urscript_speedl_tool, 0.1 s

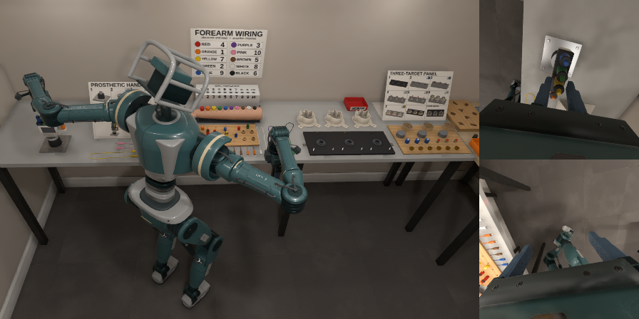R 212 1098 1043, 0 100 0, 15 0 -99, 110. L -879 1136 1378, 0 100 0, -9 0 100, 29. Base. Camera 2120, 4 71 71, 100 -6 0

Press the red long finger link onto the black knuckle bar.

speedl(in_tool([0.000, 0.000, 0.000, 0.00, 0.00, 0.00]), a=5) # right
rq_move(0) # right
speedl(in_tool([0.003, -0.002, -0.052, 0.00, 0.00, 0.00]), a=5) # left
rq_move(187) # left
set_base([0.000, 0.000, 0.00])
